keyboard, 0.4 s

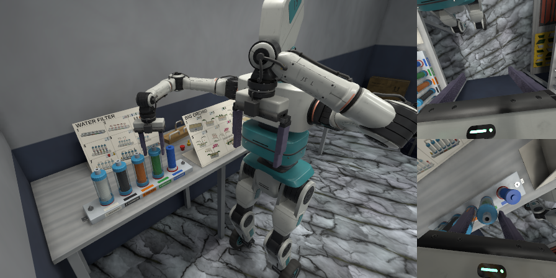R -271 545 880, 0 100 0, 100 0 4, 71. L 125 330 523, 0 100 0, 66 0 -75, 128. Base. Camera 1516, -1 48 88, 100 2 0

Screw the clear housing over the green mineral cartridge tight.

R> q32
